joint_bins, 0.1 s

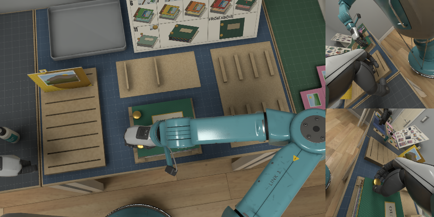R joints 116 54 -116 137 69 -39 24, 385 -106 59, 0 0 -100, 38 92 -1, 15, tips 14 31 124, 24 61 124, 7 60 125. L joints 116 82 -107 135 114 -57 -45, 346 227 94, 0 0 -100, -1 100 0, 23, tips 16 -20 106, 17 -73 107, 6 -44 74. Torso joints 208. Base. Camera 199 -143 979, 29 -4 -95, -14 -99 0

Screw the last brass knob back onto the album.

122 128 133 134 110 115 157 2 128 128 128 128 128 128 128 128 128 128 128 128 128 128 128 129 62 128 128 128 128 128 128 128 128 128 128 128 128 128
